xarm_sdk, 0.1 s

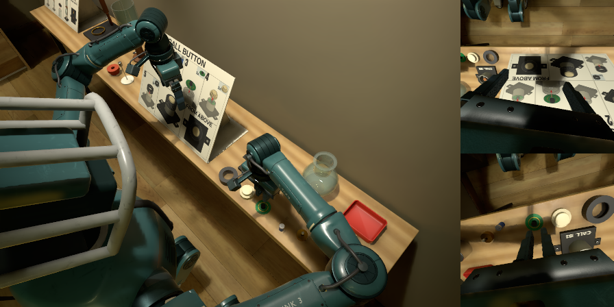R 414 -35 64, 0 0 -100, -6 100 0, 16. L 386 309 234, 0 0 -100, 18 98 0, 110. Base. Camera 130 -321 817, 33 49 -81, 76 -64 -8
right.set_servo_cartesian([413.9, -34.7, 63.6, -179.8, 0.0, -176.5])
right.set_gripper_position(124)
left.set_servo_cartesian([386.1, 308.6, 233.9, 180.0, 0.1, 169.8])
left.set_gripper_position(850)
base.move(0.0, 0.0, 0.0)

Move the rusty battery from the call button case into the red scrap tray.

right.set_servo_cartesian([438.5, -6.0, 89.6, -179.9, -0.1, -176.4])
left.set_servo_cartesian([386.2, 308.7, 233.8, 180.0, 0.1, 169.8])
base.move(0.0, 0.1, 0.0)
